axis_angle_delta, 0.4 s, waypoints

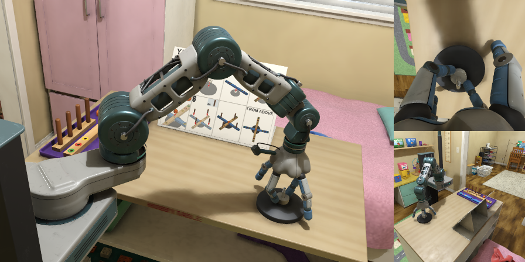R 411 -482 46, 0 0 -100, 81 -59 0, 32, tips 0 -25 157, 97 0 156, 0 26 157, -97 0 156. Base. Camera -529 -485 773, 82 24 -51, 32 -94 7

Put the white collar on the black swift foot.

position: 0.0 -0.1 -0.4; rotation: -0.64 -0.63 0.44 0.2; gripper: 1.7; thumb: 0.0 0.9 -0.4; index: 0.1 0.0 0.0; middle: 0.0 -1.4 -0.6; ring: 0.0 0.0 0.0
base: 0.0 0.0 0.0
